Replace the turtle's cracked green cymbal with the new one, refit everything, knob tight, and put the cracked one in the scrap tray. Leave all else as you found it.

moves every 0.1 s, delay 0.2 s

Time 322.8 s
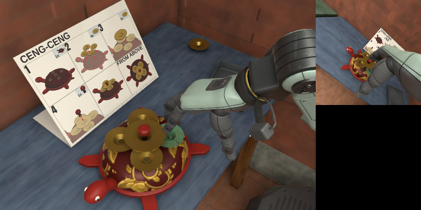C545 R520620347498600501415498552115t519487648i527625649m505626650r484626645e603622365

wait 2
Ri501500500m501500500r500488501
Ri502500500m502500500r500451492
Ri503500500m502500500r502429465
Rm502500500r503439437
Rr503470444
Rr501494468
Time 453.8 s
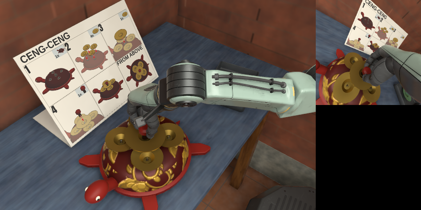C545 R490652381498600500451499587024t519533649i531577650m507576649r487551567e593612376

R499500499500537499500
R499500499500533499500
R499500499500527499500
R499500500499524500500
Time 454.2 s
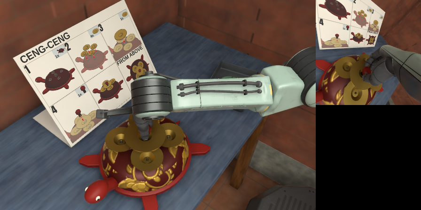C545 R490652381499600502505498600024t519533649i531577650m507576649r487551567e578600371

R498500500499523500500
R499500500500520500500t504520494i498488496m501493497
R499500500500513500500t501504500i500498500m500499500
R499500500499506500500t500499500i500501500m500501500
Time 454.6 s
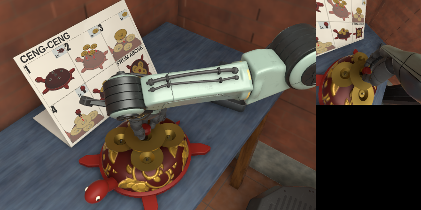C545 R490652381500600502540498592024t519533649i531577650m507576649r487551567e566586369

hold
Rt501500500i499501500m500500499
Rt501500500m500501500
Rt501497500i500504500m500504500
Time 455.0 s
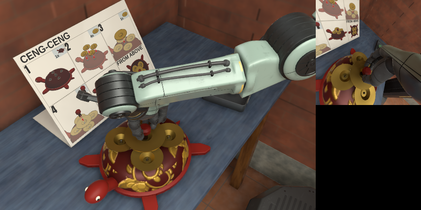C545 R490652381500600502547499588029t519531649i531579650m507578649r487551567e562581369

Rt501493499i500508499m500508500r500498505
Ri500508499m501510500r500498506
Rt500496500i500505500m501506501r500500508
Rt500499500i500501500m501502500r500499507
R500500500500497500500t500501500i500499500m500499500r500499506
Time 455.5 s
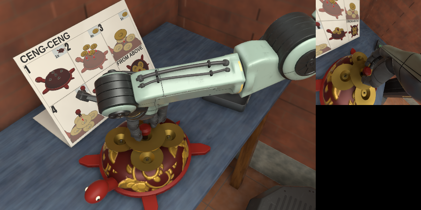C545 R490652381500600501547499588041t520526648i531586650m507585649r487549571e562581370

R500500500500488500500t500501500
R500500500500481500500r500500502
R501500500500478500500
R501500500500478500500r500500501
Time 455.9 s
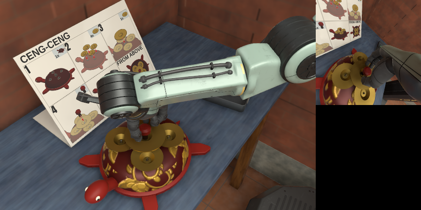C545 R490652381500600501540499592043t520525648i531587650m508587650r487548578e565584370

R501501500501474500500
R500501500501469500500
R500501500500466500500
R500500501500464501500
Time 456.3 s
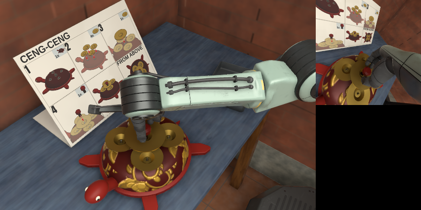C545 R490652381500600501505499600043t520525648i531587650m508587650r487549580e576597371

R501500501500462501500
R501501500500461501500
R501501500499462501500
R500501500499463500500
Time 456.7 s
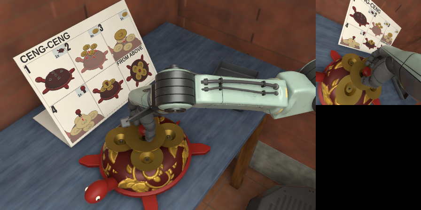C545 R490652381500600502452498588043t520525648i531587650m508587650r487549580e590610375

R500501500500465500500
R500501501499466501500
R500501501499467501500
R500500500499467500500
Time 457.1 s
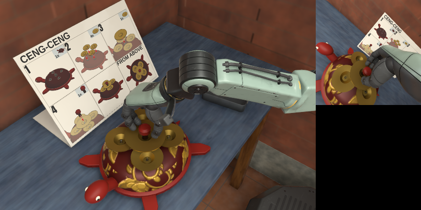C545 R490652381499600501412499548043t520525648i531587650m508587650r487549580e601616381

R500500500499467500500
R499500500499467500500
R500501500499467500500
R500501501498467500500
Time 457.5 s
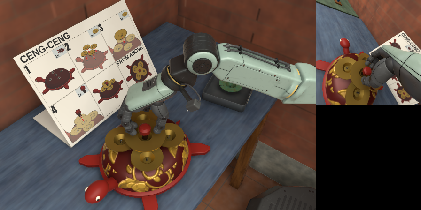C545 R490652382498600501400498499043t520525648i531587650m508587650r487549580e603618387

R500500501498467499500
R499500500499466499500
R499500500499464499500
R500500500499463499500
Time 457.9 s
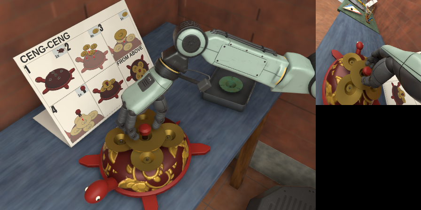C545 R490653382498600500413498451043t520525649i531587650m508587650r487549580e597615392

R500500500499463499500
R500499500499462499500
R500498500499464499500
R500499500499470499500
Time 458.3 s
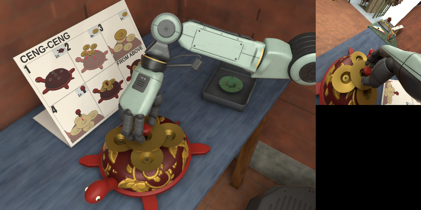C545 R489653381499600499452499412043t520525648i531587650m508587650r487549580e585606397

R500499500500474499500
R501499500500475499500
R500499500500477500500t500503500i500497500m500497500
R500499500500482500500t500506500i500493500m500493500
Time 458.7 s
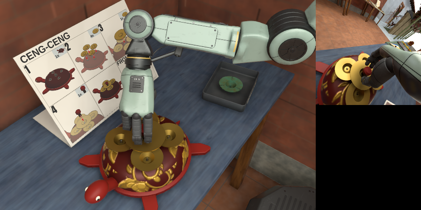C545 R489653381500600498498498400043t520525648i531587650m508587650r487549580e570593399

R500499500500489499500t500510500i500490500m500490500
Rt500511500i500489500m500489500
Rt500502500i500500499m500500499
Rt501511496i499497498m500498497r500500497
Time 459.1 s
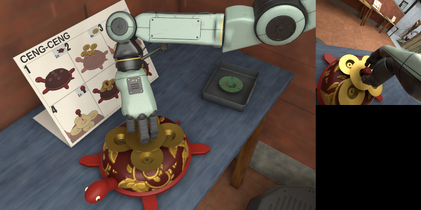C545 R489653381501600498525498403032t520530649i531581650m508580650r487549580e561581399

Rt502523492i498492496m500492495r500500496
Rt503529490i498488496m499488495
R500499499500505500500t503527491r500500497
R500499499500514501500t503528491i498487497m499487496r500500497
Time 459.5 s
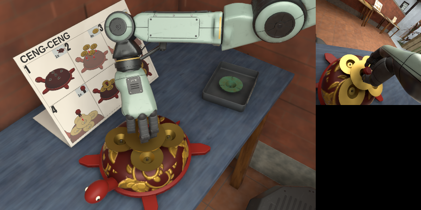C545 R489653381501600498526498403027t520533648i530578649m508579648r487549577e560580399

R500499499500520501500r500500497
R500499499500521500500r500500497
R500500499500522500500r500501497
R500500499500527500500
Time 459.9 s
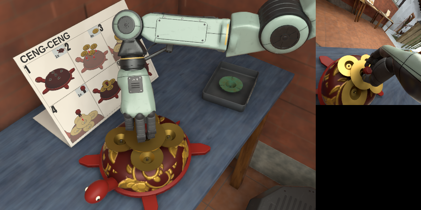C545 R489653382500600498508498400025t520534648i530577649m507577649r487549574e567589399

R500500500500532500500t502529490r500501497
R500500500500534501500
R500500500501536501500
R500500500501537500500r500501498
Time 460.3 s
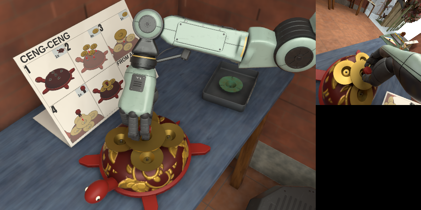C545 R489653382501600498469498405025t520533648i530577649m507577649r487550570e579601398

R500500500500537500500
R500500499500536501500
R500500499501534500500
R500500499501533500500
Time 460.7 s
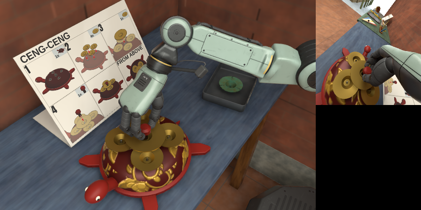C545 R490653382500600498423499436025t519533648i530577649m507577649r487551568e593612394

R499500500501533500500
R500500500501533500500
R500500500501533500500
R500500500501532500500
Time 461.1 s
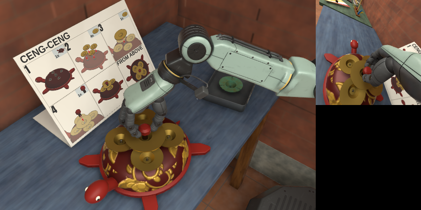C545 R490653382499600499402499482025t519533648i530577649m507577649r487551567e602617389

R500500500501532500500
R500500500500533499500
R500500500500535499500
R500500500501536499500
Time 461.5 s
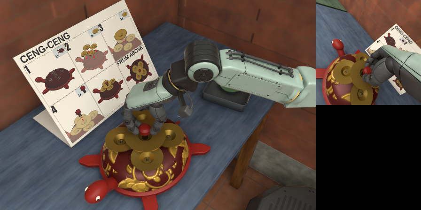C545 R490653381498600500405498531025t519534648i530577649m507577649r487551567e603618384

R500500500501536499500
R500500500500537499500
R500500500500538500500
R500500500500538499500
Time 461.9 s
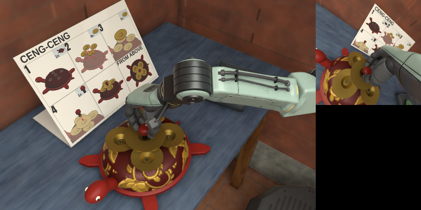C545 R490653381498600501435498576025t519534648i530577649m507577649r487551567e596614378

R500500500500536499500
R500500500500535499500
R500500500500531499500
R500500500499525500500i498486495r500501500
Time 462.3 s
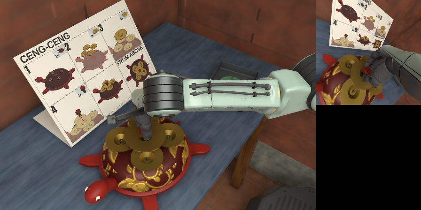C545 R490653381499600502486498599025t519534648i530577649m507577649r487551567e582603372

R500500500499522500500
R500501500499522500500
R500501500500520499500t502520494i499491497m501492497
R500500500500513499500t501506499i500497500m500498500
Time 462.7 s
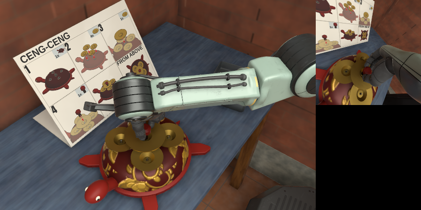C545 R490653381500600502527498596025t519534648i531577649m507577649r487551567e569590370

R500500500499507500500t500499500i500501500m500501500
hold
Rt500499500i499501500
Rm500501500
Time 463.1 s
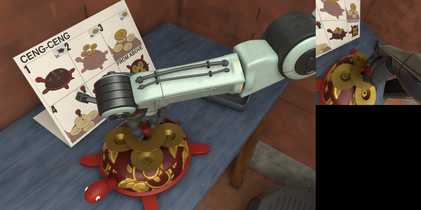C545 R490653381500600502547498588027t519533648i531578650m507579649r487552567e561580369

Rt500497500i500503500m500503500
Rt501493500i500507500m500508500r500498504
Ri500509500m501508500r500499506
Rt501496500i500505500m501505500r500499506
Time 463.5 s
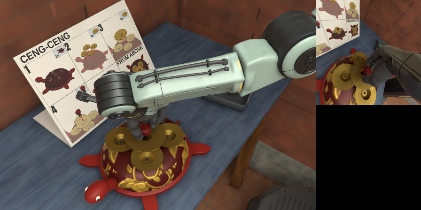C545 R490653381500600501548499588032t519530648i531581650m507581649r487552567e561580370

R500500500500498500500i500501500r500499507
R500500500500490500500t500501500r500499506
R501500500500483500500r500498505
R501500501500480500500r500499503
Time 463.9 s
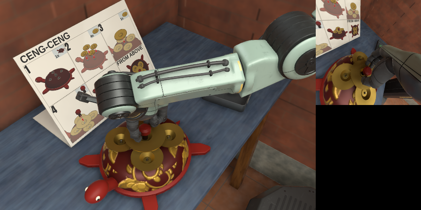C545 R490653381500600501545499589044t520525648i531587650m508587649r487549576e562580369

R501500501501479500500
R501500500501477500500
R500500499500472501500
R500500500500468501500
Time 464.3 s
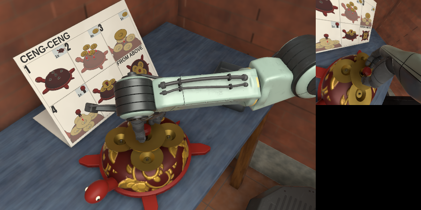C545 R490653381501600502515498599042t520526648i531587650m508587649r487548580e571593370

R501500501500465500500
R500500500500463500500
R500501500500461501500
R500501500500461501500
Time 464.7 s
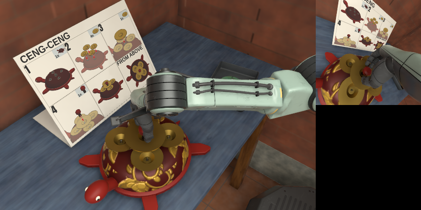C545 R490653381500600501466499594042t520526648i531587650m508587649r487548580e585606373

R500500501499463501500
R500500500499464501500
R500500500499465501500
R500500500499466501500
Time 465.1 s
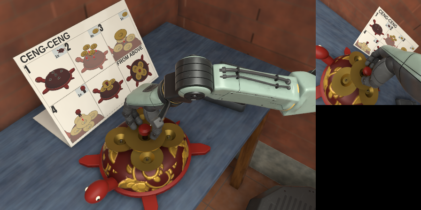C545 R490653381499600501420499560042t520526648i531587650m508587649r487548580e598615379

R499500500499467500500
R499501500499468500500
R499500501499468500500
R500500501499468500500
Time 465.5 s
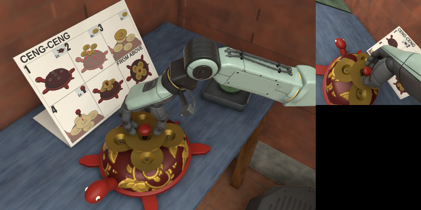C545 R490653381499600501401499512042t520526648i531587650m508587649r487548580e603618385

R500499500499468500500
R500500500499467500500
R499500500498467500500
R499500501498465499500
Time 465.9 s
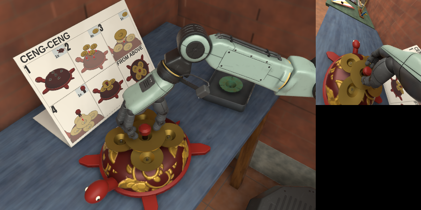C545 R490653382498600501407499464042t520526648i531587650m508587649r487548580e600617390

R499500501499464499500
R500500501499464499500
R500499501499463499500
R500498500499463499500
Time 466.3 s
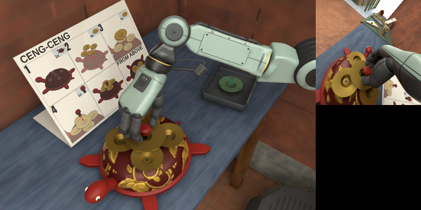C545 R489653382499600499438499421042t520526648i531587650m508587649r487548580e590611395

R500499500499467499500
R499499500500472499500
R500499500500475499500
R500499500500476499500t500499500m500501500
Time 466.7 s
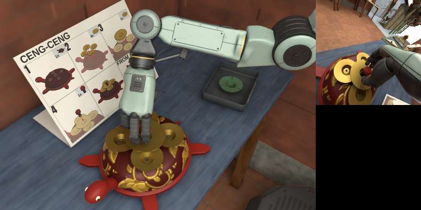C545 R489653382499600498486498401042t520526648i531587650m508587649r487548580e576598399

R500499500500480500500t500503500i500497500m500497500
R500498499500484500500t500506500i500494500m500494500
R500499499500490499500t500510500i500491500m500490500
Rt500510500i500489500m500489500
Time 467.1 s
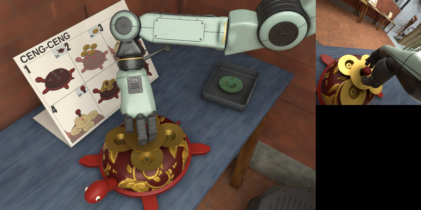C545 R489653381500600498520498402040t520527648i531585650m508586649r487548580e564585399

R500500501500499500500t500501500i500501500m500501500
Rt501510497i499498499m500500499r500500498
R500500500t502522492i498493496m500494496r500500496
Rt503528490i498488496m499489495
